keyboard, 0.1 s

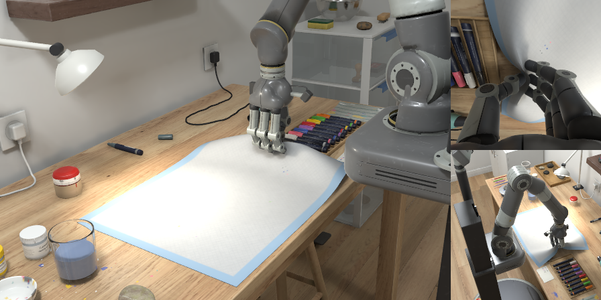R 98 538 1274, 0 100 0, -58 0 -81, 1, tips 0 -12 174, 30 6 176, 0 12 178, -30 6 176. Camera 1344, -2 40 92, 100 4 0

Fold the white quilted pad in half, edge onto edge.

> a4 r19 s7 x1 thumb 0 -1 1
